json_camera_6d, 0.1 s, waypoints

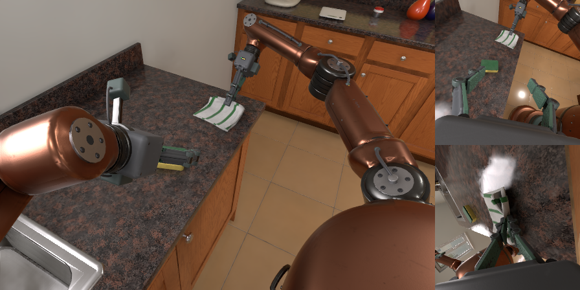R 44 -164 999, -42 91 5, 35 11 93, 4. L -100 3 528, 23 -1 97, 93 29 -22, 110. Camera 1511, 5 -72 -69
{"right": {"position": [0.044, -0.164, 0.999], "rotation": [-0.839, -0.409, 0.360, 0.346, 0.112, 0.932], "gripper": 0.004}, "left": {"position": [-0.100, 0.003, 0.528], "rotation": [0.279, -0.958, -0.072, 0.933, 0.288, -0.216], "gripper": 0.110}}

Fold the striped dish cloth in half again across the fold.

{"right": {"position": [0.045, -0.164, 0.999], "rotation": [-0.838, -0.409, 0.361, 0.351, 0.103, 0.931], "gripper": 0.014}, "left": {"position": [-0.101, 0.004, 0.529], "rotation": [0.287, -0.955, -0.077, 0.932, 0.297, -0.210], "gripper": 0.111}}
